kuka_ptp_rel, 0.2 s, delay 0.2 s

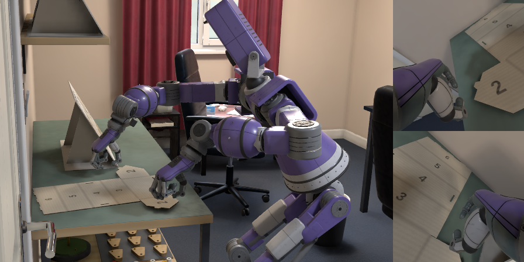R joints 120 16 -89 73 68 -70 46, 631 10 856, -18 -5 -98, 95 25 -18, 15, tips 17 26 107, 17 68 108, 6 43 71, -10 40 64. L joints 84 89 -56 129 53 -66 63, 459 354 866, 0 0 -100, -97 -26 0, 13, tips 17 -27 107, 17 -67 108, 6 -43 71, -10 -40 65. Torso joints 327. Base. Camera 639 1829 1460, -17 -95 -25, -99 16 3

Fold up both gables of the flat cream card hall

R: PTP_REL {A1 -1.46, A2 -1.12, A3 -0.32, A4 -1.71, A5 -0.84, A6 1.08, A7 -0.32}
R: GRIP(21.2)
L: PTP_REL {A1 -0.05, A2 0.11, A3 -0.05, A4 -0.11, A5 0.06, A6 0.24, A7 -0.08}
L: GRIP(18.5)
